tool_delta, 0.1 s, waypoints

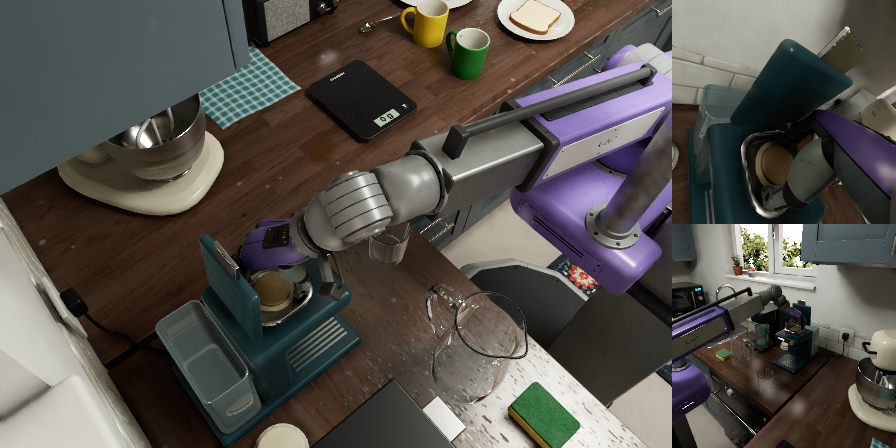R -95 724 373, -3 100 -1, -99 -3 15, 62, tips 15 7 123, 24 84 123, 6 85 122, -8 29 65, -17 31 57. Camera 952, 0 83 55, 100 0 0

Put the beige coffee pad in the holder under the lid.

R500500500500500500506t500496500i500505500m500504500r500500500l500501500
